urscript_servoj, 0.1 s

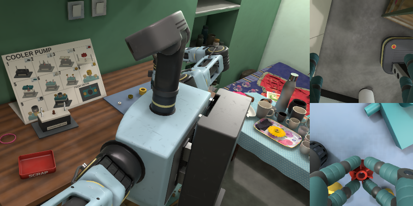R joints 58 105 -75 93 -83 73 46, 316 -596 53, 0 0 -100, -54 84 0, 3, tips 20 -8 129, 19 11 129, -19 9 130, -19 -10 130. L joints 30 119 -27 111 -64 87 -83, 337 470 221, 0 0 -100, 0 -100 0, 112, tips 19 66 131, 19 -66 131, -19 -66 131, -19 66 131. Torso joints 639. Base. Camera -160 576 811, 32 -78 -55, -89 -44 11
servoj([1.0049, 1.8380, -1.3077, 1.6307, -1.4421, 1.2798, 0.7950]) # right
rq_move(248) # right
set_thumb([0.020, -0.008, 0.129]) # right
set_index([0.019, 0.011, 0.129]) # right
set_middle([-0.019, 0.009, 0.130]) # right
set_ring([-0.019, -0.010, 0.130]) # right
servoj([0.5243, 2.0763, -0.4637, 1.9451, -1.1234, 1.5187, -1.4532]) # left
rq_move(0) # left
set_thumb([0.019, 0.066, 0.131]) # left
set_index([0.019, -0.066, 0.131]) # left
set_middle([-0.019, -0.066, 0.131]) # left
set_ring([-0.019, 0.066, 0.131]) # left
set_torso([0.639])
set_base([0.000, 0.000, 0.0000])

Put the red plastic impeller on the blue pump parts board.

servoj([0.9768, 1.8169, -1.3497, 1.6201, -1.4507, 1.2071, 0.8003]) # right
rq_move(255) # right
set_thumb([0.019, 0.003, 0.123]) # right
set_index([0.019, -0.007, 0.119]) # right
set_middle([-0.019, -0.011, 0.119]) # right
set_ring([-0.019, 0.011, 0.119]) # right
servoj([0.5249, 2.0770, -0.4646, 1.9457, -1.1236, 1.5184, -1.4532]) # left
set_base([0.000, 0.000, 0.0002])
